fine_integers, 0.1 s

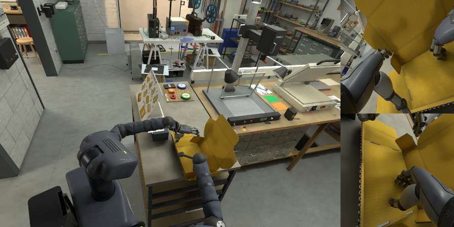R 598 70 877, 0 0 -100, 81 59 0, 44, tips 15 17 124, 21 76 125, 4 76 125, -12 76 122, -28 79 110. L 640 227 940, 17 -6 -98, -95 27 -18, 96, tips 15 37 105, 21 -130 107, 4 -130 108, -12 -131 105, -30 -123 86. Base. Camera 12 -384 1860, 47 62 -63, 83 -56 8
59784,7035,87749,14257,27955,60,4388,1492,1726,12429,2079,7631,12532,401,7598,12518,-1208,7630,12180,-2789,7877,10955,63952,22750,94043,-18254,24220,-2244,9600,1510,3708,10530,2071,-12975,10691,402,-13028,10806,-1244,-13074,10461,-2991,-12277,8614,0,0,0

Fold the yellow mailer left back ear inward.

59779,6971,87203,14283,27958,56,4688,1508,1542,12463,2075,7594,12533,400,7596,12522,-1206,7617,12180,-2795,7821,10955,64560,22502,93665,-18360,24361,-1954,9600,1521,3620,10611,2064,-12979,10685,405,-13031,10807,-1234,-13074,10478,-3033,-12475,8277,-2,0,1
